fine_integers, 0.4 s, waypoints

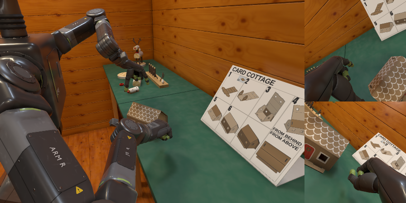R 401 -97 54, 37 20 -91, 80 42 42, 0, tips 35 64 109, 21 43 62, 6 40 64, -10 38 59, -22 37 55. L 376 153 193, 4 1 -100, -96 -27 -4, 72, tips 15 13 123, 16 -105 124, 6 -44 74, -10 -40 66, -21 -39 60. Base. Camera 197 -636 503, 27 86 -44, 95 -32 -4
40054,-9741,5394,14821,24557,5401,0,3502,6440,10883,2053,4259,6240,564,4023,6414,-973,3775,5881,-2224,3732,5471,37595,15335,19271,-24792,18758,-317,7192,1536,1254,12277,1566,-10517,12367,632,-4361,7409,-981,-4022,6585,-2139,-3929,5963,0,0,0

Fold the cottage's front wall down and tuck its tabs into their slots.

41321,-11239,6086,15268,24346,5214,0,3427,6739,10687,2057,4137,6320,561,4057,6491,-968,3812,5814,-2214,3734,5462,37286,17043,20161,-24373,19832,42,7215,1542,1261,12276,1581,-10479,12377,630,-4363,7337,-984,-4026,6527,-2091,-3938,5885,-6,-9,0
